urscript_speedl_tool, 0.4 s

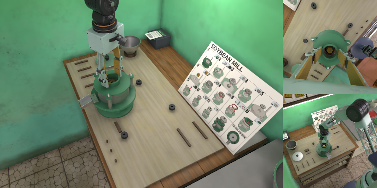R -130 645 730, 0 100 0, -59 0 -81, 73. Base. Camera 835, 0 72 70, 100 0 0

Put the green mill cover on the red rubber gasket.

speedl(in_tool([0.000, 0.000, 0.004, 0.00, 0.00, 0.00]), a=5)
rq_move(128)
set_base([0.000, 0.000, 0.000])
